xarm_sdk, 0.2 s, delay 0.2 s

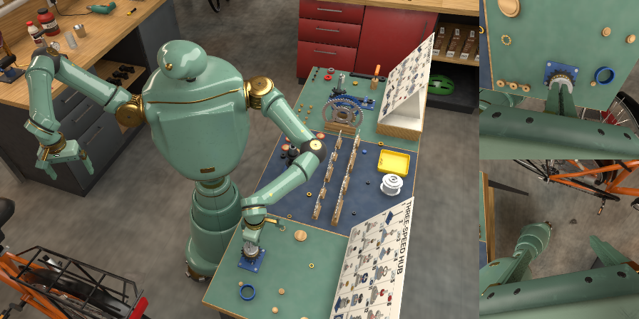R 306 -420 1269, 0 0 -100, 0 -100 0, 110. L 486 146 977, 0 0 -100, 87 -49 0, 5. Base. Camera 1167 89 2143, -68 3 -73, 13 99 -8
right.set_servo_cartesian([305.8, -419.7, 1269.1, -180.0, -0.2, 0.2])
right.set_gripper_position(850)
left.set_servo_cartesian([486.4, 146.1, 977.0, -180.0, 0.2, 60.4])
left.set_gripper_position(37)
base.move(0.0, 0.0, 0.0)

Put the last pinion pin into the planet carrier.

right.set_servo_cartesian([305.9, -419.5, 1269.1, -180.0, -0.2, 0.2])
left.set_servo_cartesian([486.0, 146.3, 964.3, -180.0, 0.2, 60.4])
left.set_gripper_position(0)
